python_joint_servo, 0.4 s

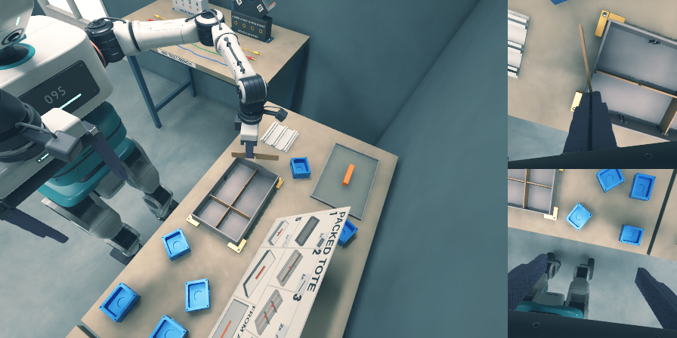R joints 115 33 -76 93 -66 115 -113, 413 -153 1222, 0 0 -100, 0 -100 0, 128. L joints 96 42 -96 84 94 -88 65, 530 249 982, 0 0 -100, 40 -92 0, 2. Torso joints 403. Base. Camera 746 -200 1629, -22 51 -83, 89 46 4
right.servo_j([2.006, 0.579, -1.331, 1.616, -1.148, 2.008, -1.964])
right.gripper.move(0.128)
left.servo_j([1.668, 0.733, -1.676, 1.469, 1.644, -1.537, 1.139])
left.gripper.move(0.002)
torso.move(0.403)
base.move(0.000, 0.000, 0.000)

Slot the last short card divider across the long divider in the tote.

left.servo_j([1.637, 0.616, -1.654, 1.439, 1.629, -1.526, 0.933])
left.gripper.move(0.000)
